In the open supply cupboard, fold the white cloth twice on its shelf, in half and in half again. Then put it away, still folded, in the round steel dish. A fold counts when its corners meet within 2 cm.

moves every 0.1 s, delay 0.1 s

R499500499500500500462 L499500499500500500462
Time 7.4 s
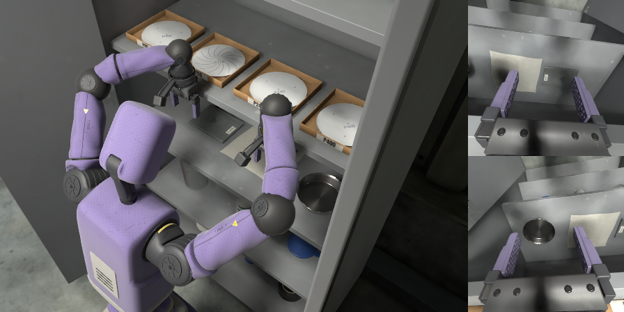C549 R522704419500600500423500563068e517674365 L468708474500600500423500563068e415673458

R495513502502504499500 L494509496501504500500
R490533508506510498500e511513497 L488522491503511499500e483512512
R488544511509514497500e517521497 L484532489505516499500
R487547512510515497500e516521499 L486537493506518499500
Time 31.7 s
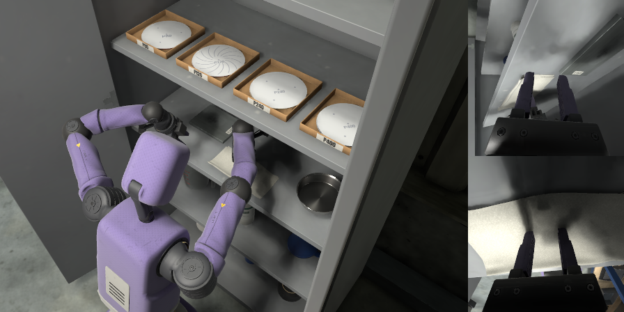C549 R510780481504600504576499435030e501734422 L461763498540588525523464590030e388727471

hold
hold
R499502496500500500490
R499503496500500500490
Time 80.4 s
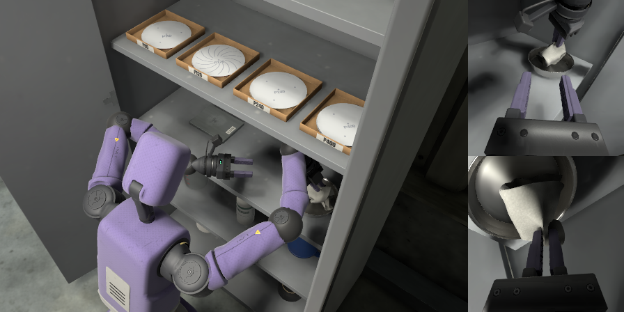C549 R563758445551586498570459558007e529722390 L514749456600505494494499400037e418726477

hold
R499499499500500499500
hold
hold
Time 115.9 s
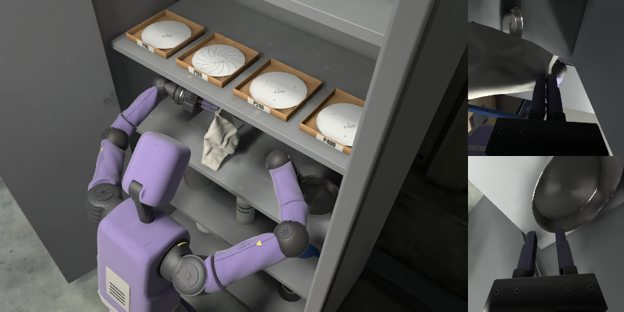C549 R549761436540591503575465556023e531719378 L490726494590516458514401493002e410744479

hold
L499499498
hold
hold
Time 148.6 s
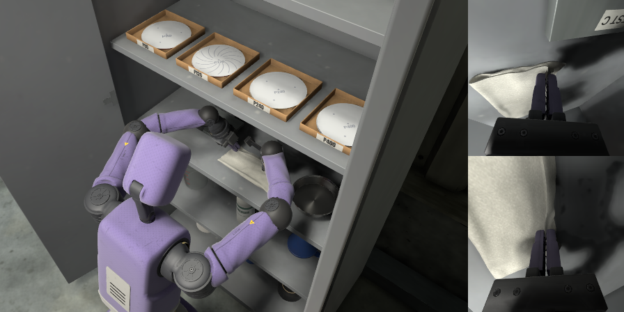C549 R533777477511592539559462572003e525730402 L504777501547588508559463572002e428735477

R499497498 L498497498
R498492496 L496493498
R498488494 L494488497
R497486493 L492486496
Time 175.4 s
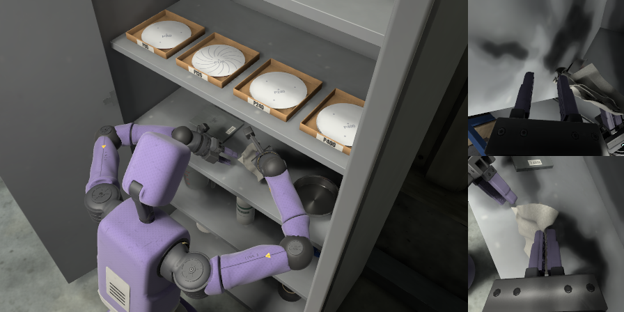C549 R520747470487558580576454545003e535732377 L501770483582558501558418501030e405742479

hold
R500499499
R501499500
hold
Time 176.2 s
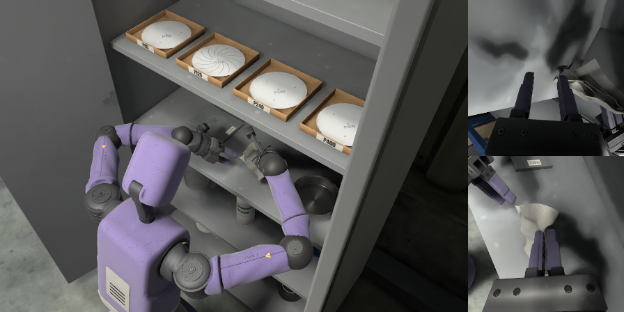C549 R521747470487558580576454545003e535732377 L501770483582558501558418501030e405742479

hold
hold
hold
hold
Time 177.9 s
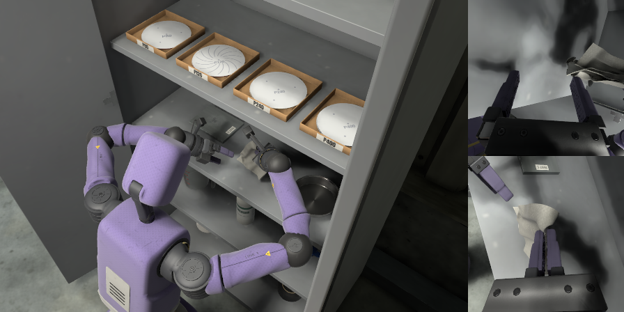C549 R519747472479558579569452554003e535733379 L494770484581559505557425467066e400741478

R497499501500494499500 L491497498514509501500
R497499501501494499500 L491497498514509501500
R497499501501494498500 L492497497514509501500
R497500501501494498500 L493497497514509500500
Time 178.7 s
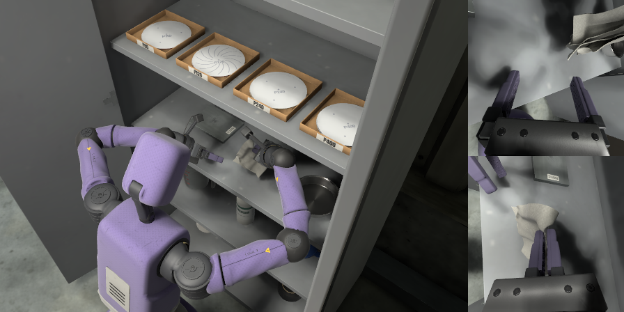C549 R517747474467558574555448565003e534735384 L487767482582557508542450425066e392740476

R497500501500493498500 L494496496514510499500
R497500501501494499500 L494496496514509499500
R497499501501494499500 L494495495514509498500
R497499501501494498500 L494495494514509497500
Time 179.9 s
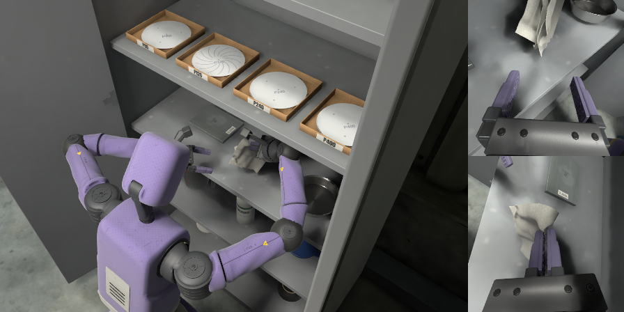C549 R514747477452558566533443575003e532737392 L483762473592537509510500400066e383743471

hold
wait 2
R500499498
R501499498
hold
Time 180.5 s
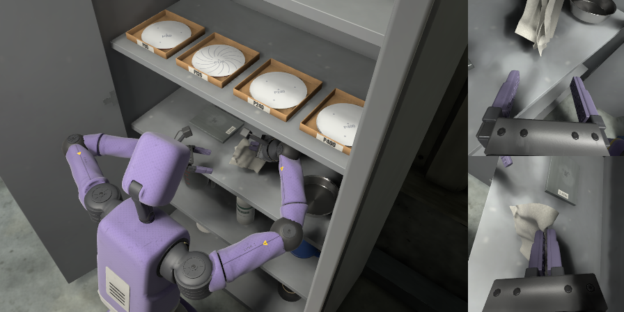C549 R515747477452559566533443575003e532737392 L483762473592537509510500400066e383743471

hold
hold
hold
hold
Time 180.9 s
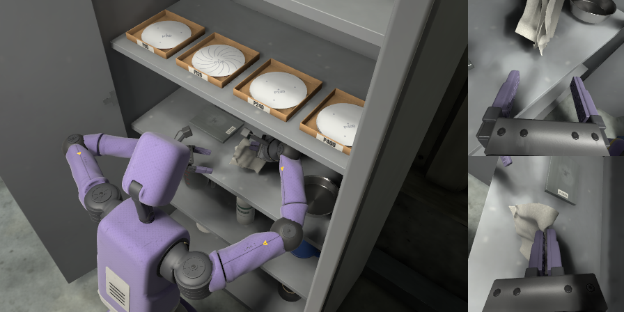C549 R515747477452559566533443575003e532737392 L483762473592537509510500400066e383743471

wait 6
L507495500500500501472e511495506
L514490502e518492510
Re499498502 L516489502500500501500
L515489502500500501500
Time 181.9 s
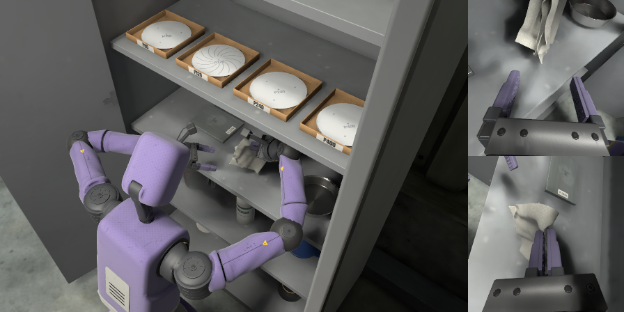C549 R515748477452559565533443575003e532737392 L487759474592539509510500400058e387741473

L514488502
L514489502500500501500
L515489502
L514489502
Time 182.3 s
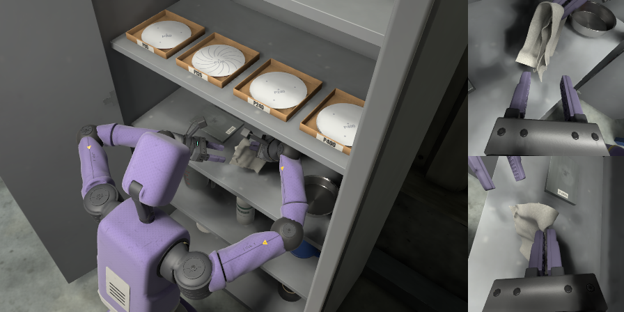C549 R515747477452559566533443575003e532736392 L494755476591540509510500400038e394738476

L508493501
hold
hold
hold
L504500499500502501495
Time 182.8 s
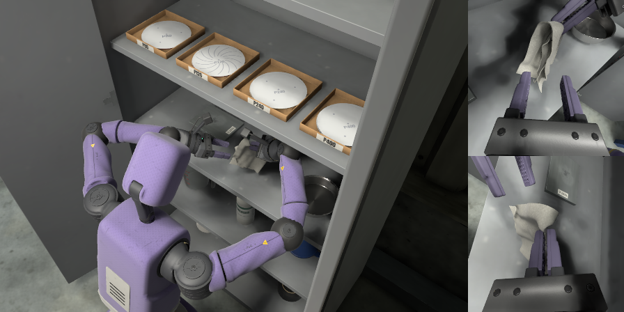C549 R515747477452559566533443575003e532736392 L497752477591540509510500400038e398736477

L509501500500503500500
L510501500501503500500
L509501499501503500500
L509501498500503500500
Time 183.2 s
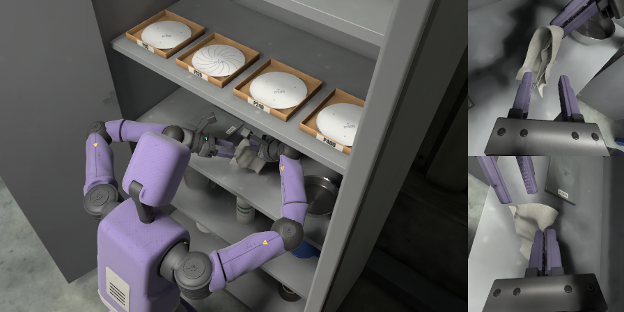C549 R515747477452559566533443575003e532736392 L500753477591541506506500400033e401736478

L509502498500503500500
L509502498500502500500
L509503498500502500500
L509503498
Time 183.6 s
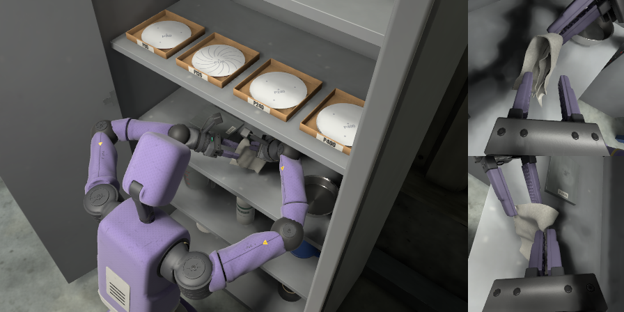C549 R515747477452559566533443575003e532736392 L505754477591541502502500400033e405735478

L508504498500501500500
L508504497
L507503497
L504502497
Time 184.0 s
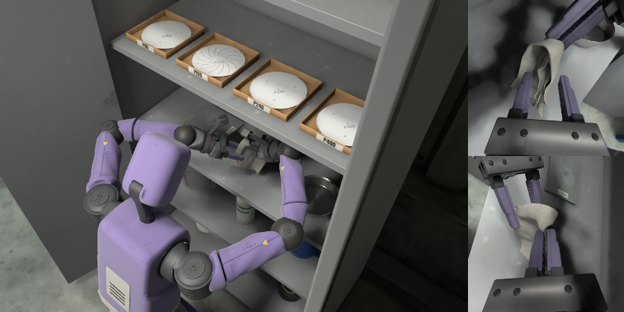C549 R515747477452559566533443575003e532736391 L509756477591541500500500400033e409736479

hold
hold
hold
hold
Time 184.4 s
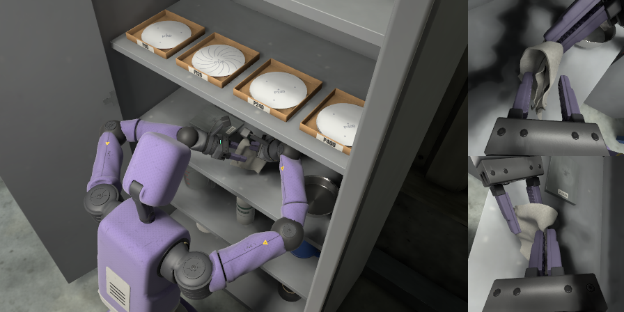C549 R515747477452559566533443575003e532736391 L510757476591541500500500400033e410736479

L500499498500501500476
hold
hold
L499499499
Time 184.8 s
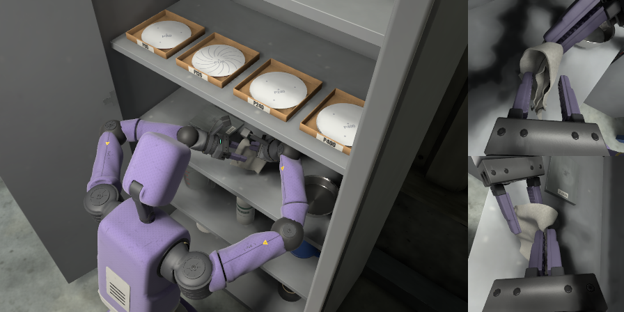C549 R515747477452559566533443575003e532736391 L510757476591541499499500400032e410736479

hold
L499499498500499500497
hold
L500500498500500500505
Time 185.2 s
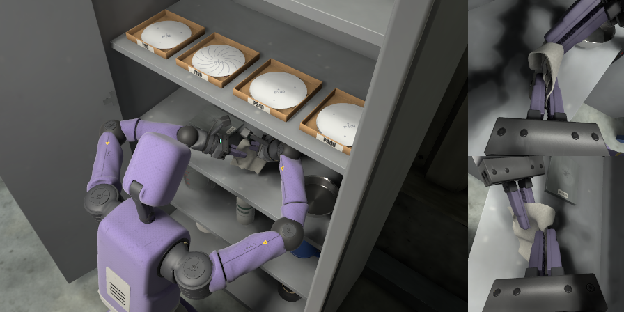C549 R515747477452559566533443575003e532736391 L510756477591541500499500400004e410736479

hold
L499500498
L499500498500500499497
hold
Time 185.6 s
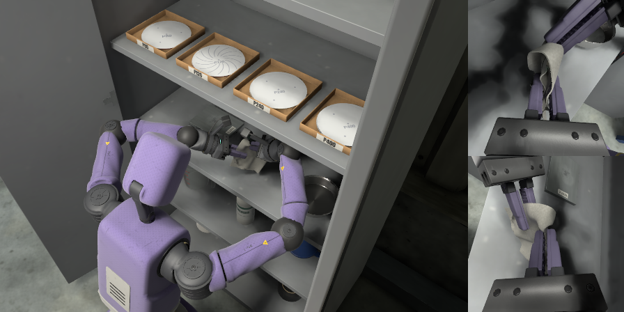C549 R515747477452559566533443575003e532736391 L510757477591541499499500400008e410736479

hold
L499499498500500500508
L499500498
L499502498
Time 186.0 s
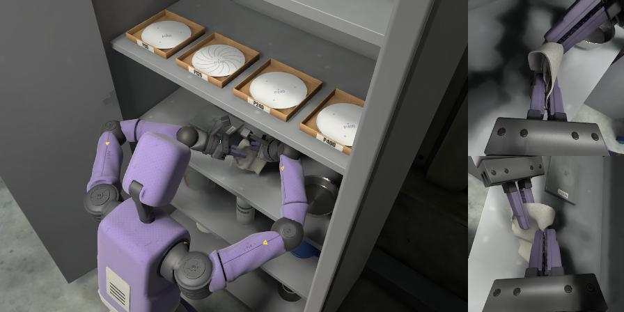C549 R515747477452559566533443575003e532736391 L510756476592540499499500400004e410736479

L498503498
L497504499
L498505499
L498505498
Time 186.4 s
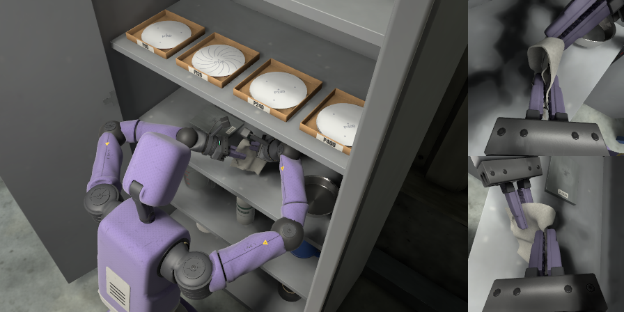C549 R515747477452559566533443575003e532736391 L510758477592540499499500400006e410737479

L498504498
L497504499
L497505499
hold
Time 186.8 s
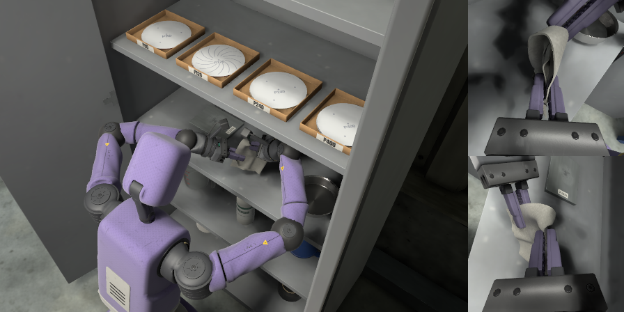C549 R515747477452559566533443575003e532736391 L509760477592540499499500400006e409738479

hold
hold
hold
hold
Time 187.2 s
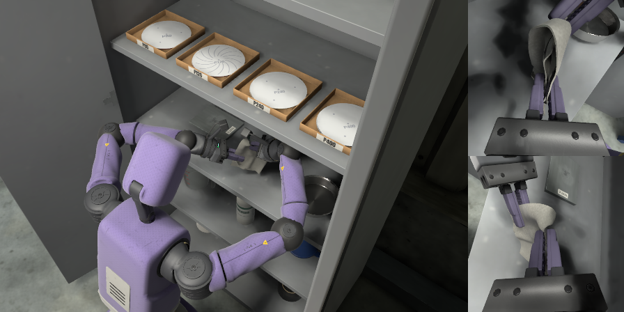C549 R515747477452559566533443575003e532736391 L509761477592540499499500400006e409739479

hold
L499503498501500501500
L499506498
L499506498500500501500
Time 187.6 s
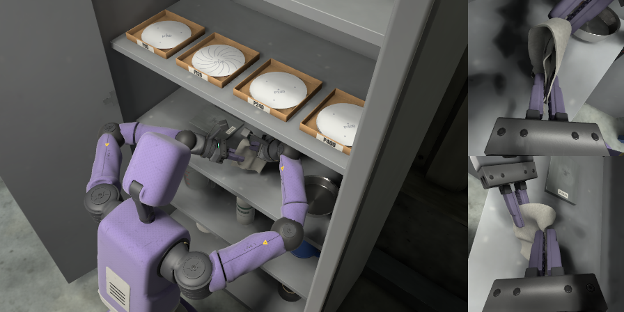C549 R515747477452559566533443575003e532736391 L508762477591541500499500400006e409739479

L498506498500500502500
L498506498
L498506498500500501500
L497506499500500501500
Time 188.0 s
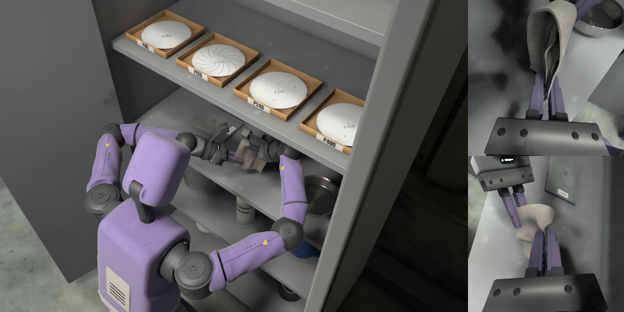C549 R515747477452559566533443575003e532736391 L508764477590543500499501400006e409740479

L497506499500500502500
L497506498
L497506498500499502500
L497505498
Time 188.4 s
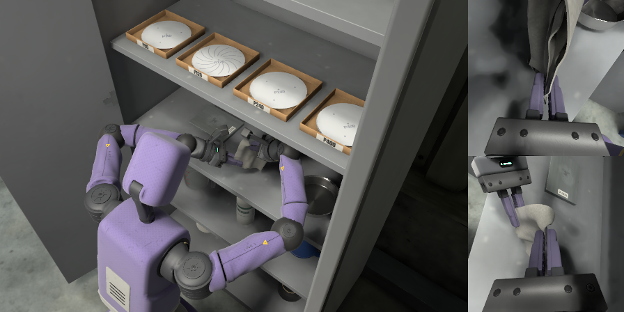C549 R515747477452559566533443575003e532736391 L507767477590545500499500400006e408741479

L496505498500499501500
L495505498500499501500
L495504498
L494504498
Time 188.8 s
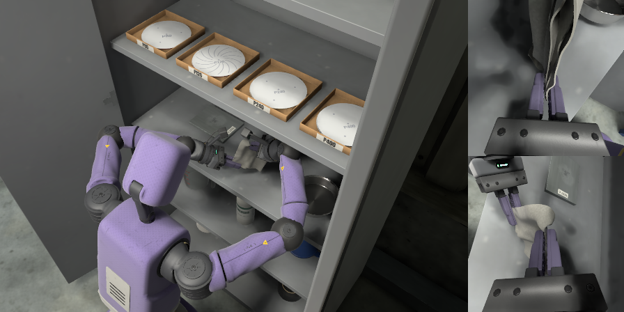C549 R515747477452559566533443575003e532736392 L506770477589546501501500400006e407742479

L494503498500499501500
L494502498
L493502498
L493502498
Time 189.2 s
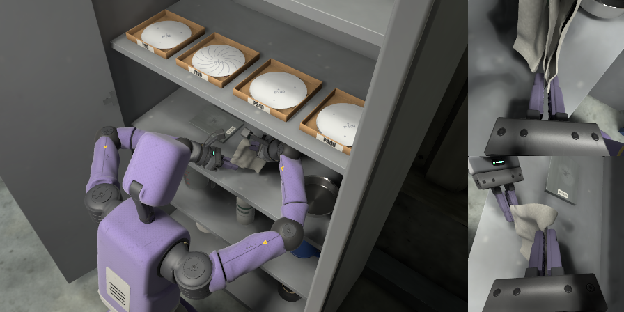C549 R515747477452559566533443575003e532736392 L503771477588547502502500400006e405743479

L493501498
L493501498500499500500
L494501498
L493500498
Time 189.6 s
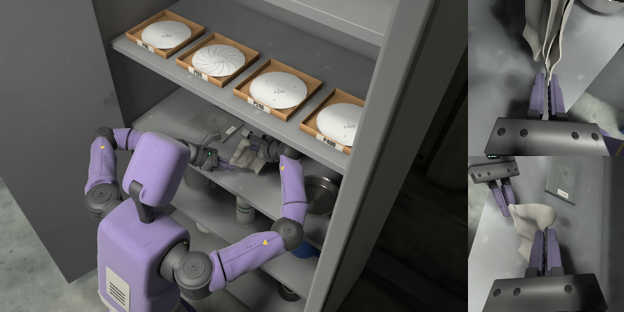C549 R515747477452559566533443575003e532736392 L500772477588547502503500400006e402743478

L493499498
L493498498500499499500
L492497498
L492496498500499499500
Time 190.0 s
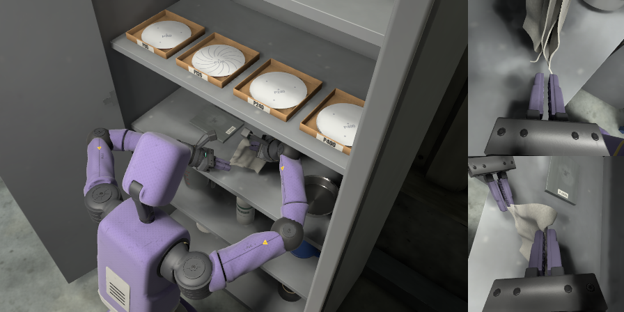C549 R515747477452559566533443575003e532736392 L497772477588546503504500400006e399743478

L492495498500498498500
L492495498
L492495498500499499500
L495496498
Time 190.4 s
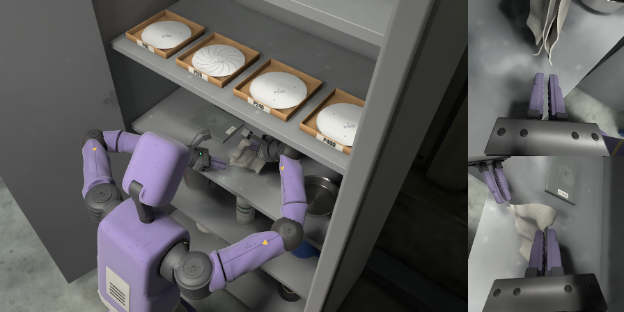C549 R515747477452559566533443575003e532736392 L493770477589545505506500400006e395743476

hold
hold
L498490499501500499540
L496481500501500498540
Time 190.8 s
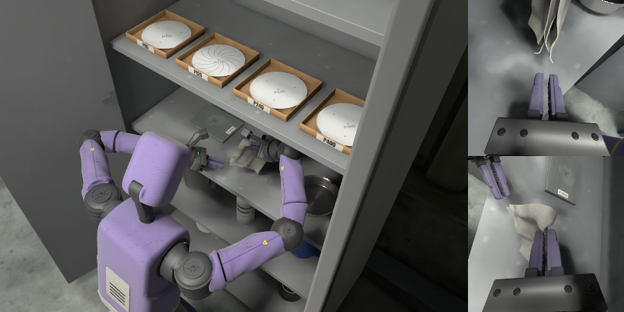C549 R515747477452559566533443575003e532736392 L492769477590544505506500400006e394743476

L498478501500500498540
L501478501500500498540
L505479501500499498539
L507481501500498499500
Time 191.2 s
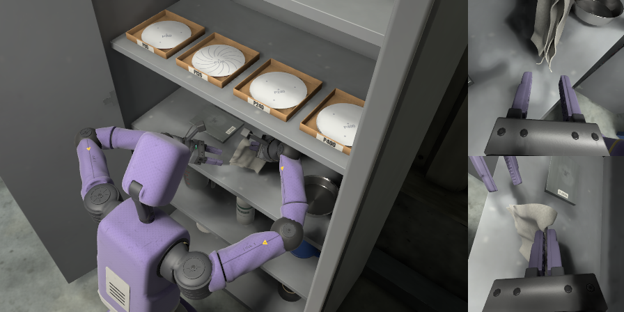C549 R515747477452559566533443575003e532736392 L491761478591542506506500400042e392740475

L505489500
hold
hold
L499499498
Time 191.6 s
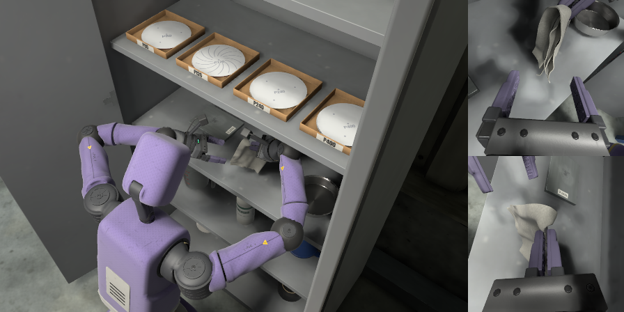C549 R515747477452559566533443575003e532736392 L494756478591541507508500400066e394738476

hold
L500499499
L504497499
L510493499
L513490499
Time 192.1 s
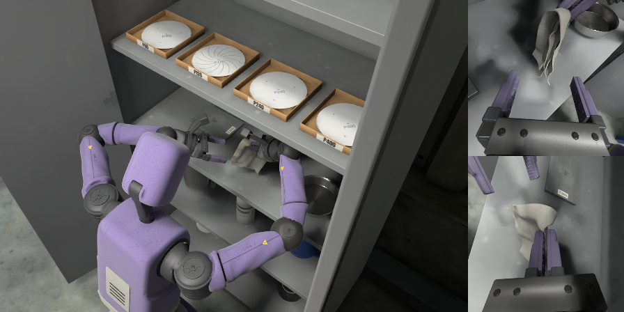C549 R515747477452559566533443575003e532736392 L495755478591541507508500400066e395738476

L514489499
L510491498
L504496498
hold
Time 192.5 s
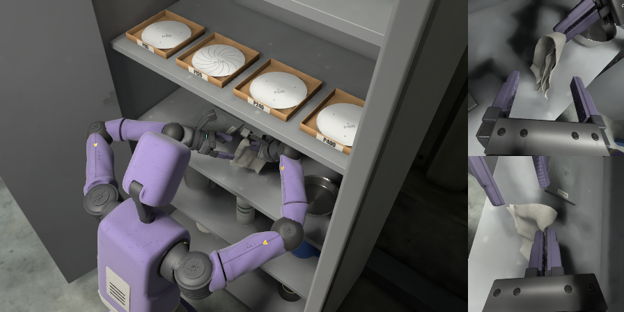C549 R515747477452559566533443575003e532736392 L500751478591541507508500400066e401736478

hold
R498500494500492500500 L495504499495499501460
R496500489500485500500 L491508499490499503460
R495499488500482500500 L490509499488498504460
R495499488500481500500 L490509498488498503460
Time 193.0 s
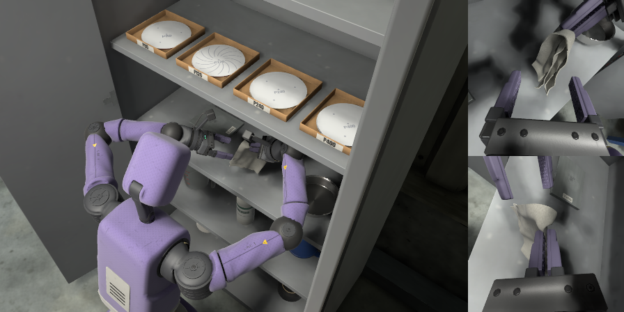C549 R514747475445559560524443578003e531737393 L498753478590543505509493401055e399736477

R496499488500482500500 L490509498487498501466
R496499487500482500500 L490508498487497500500
R495500487500482500500 L491508499487497499500
R495500488500483500500 L492507499488498497500
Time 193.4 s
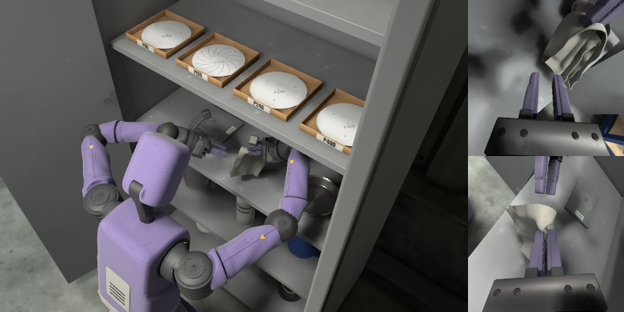C549 R513747470431558542501443582003e528736399 L494757478589546500513473405009e395738476

R497500492500490500500 L495504499493498498500
L498501498
hold
hold
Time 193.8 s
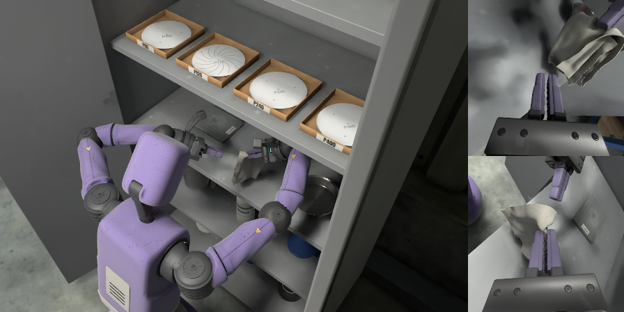C549 R512747467425558530489443581003e525735403 L492759479590544497515462409003e392740476

hold
hold
R498499497
R497500496
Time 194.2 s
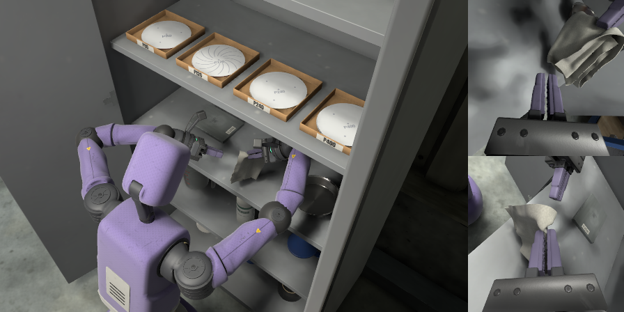C549 R512747467425558530489443581003e525735403 L492759479590544497515462409003e393740476

hold
hold
R499499498
hold
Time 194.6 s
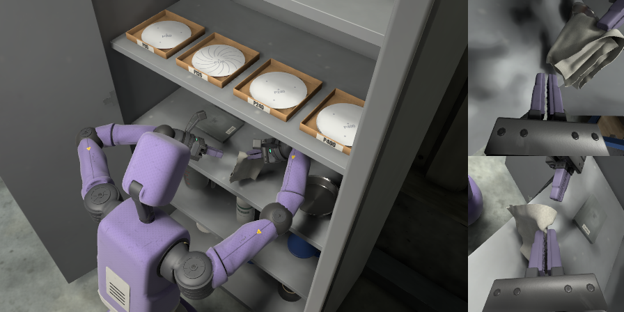C549 R512747467425558530489443581003e526736402 L492759479590544497515462409003e393740476

hold
hold
L507503500
L515506503e517498506
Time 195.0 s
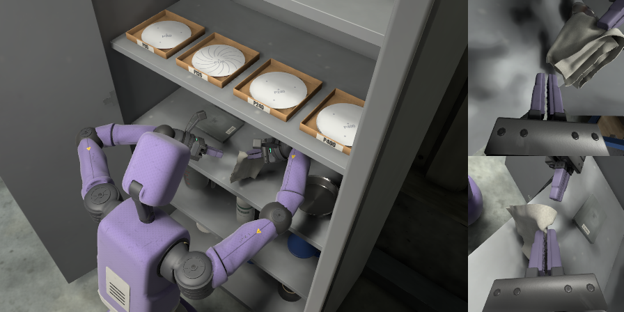C549 R512747467425558530489443581003e526735403 L492759479590544497515462409003e393740476

L517507503
L517506501500500500500
L517505498
L517505497
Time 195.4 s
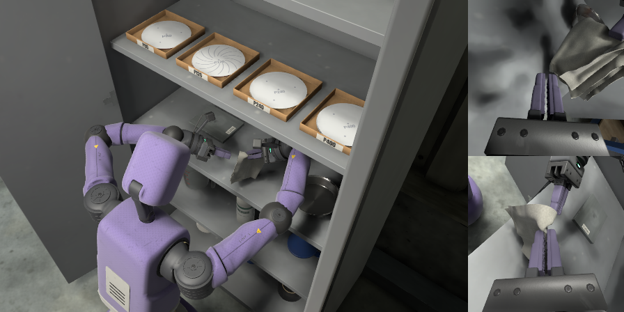C549 R512747467425558530489443581003e526735403 L499763480590544496515462409003e400740478

L517505495
L516504493
L514503491
L512502491
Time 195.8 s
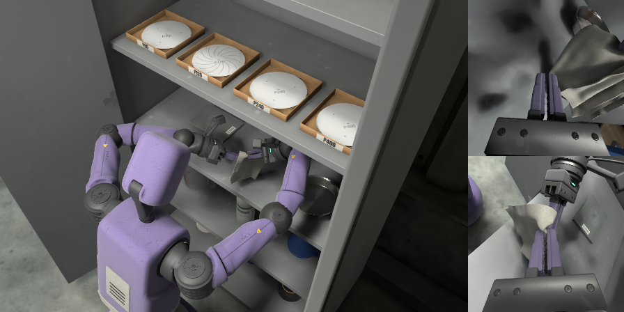C549 R512747467425558530489443581003e526735402 L507765479590544496515462409003e407741479

L510501492
L508501492
L504500494
hold
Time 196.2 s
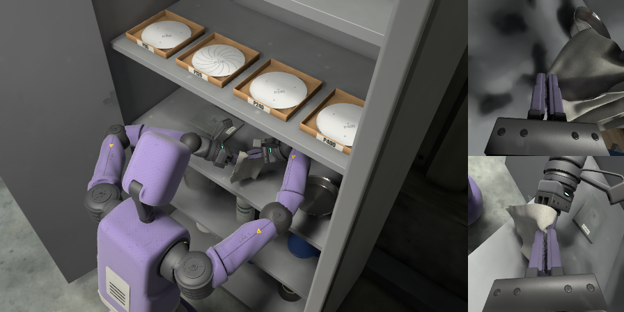C549 R512747467425558530489443581003e526735402 L511766476590544496515462409003e412742480

hold
hold
hold
hold
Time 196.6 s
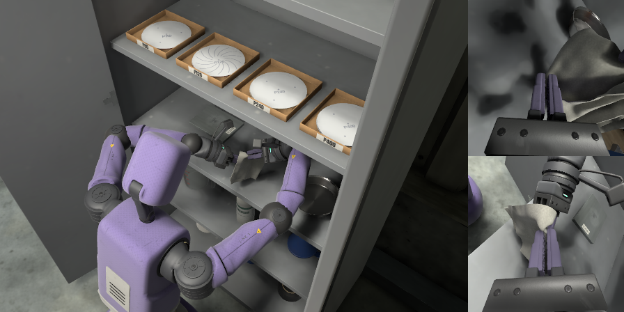C549 R512747467425558530489443581003e526735402 L512766476590544497515462409003e413742480

L499500498
hold
hold
hold
L496500495
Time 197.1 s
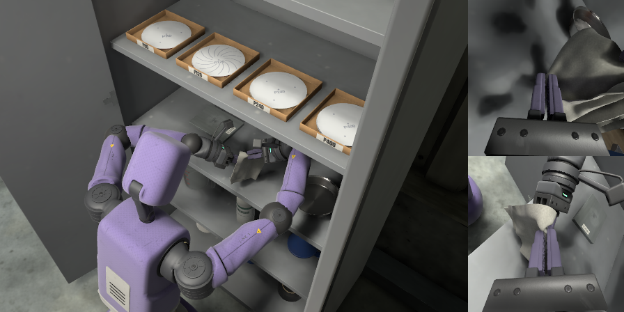C549 R512747467425558530489443581003e526735402 L512766476590544497515462409003e413742480

L492499492
L490499491
L491500491
L491500491
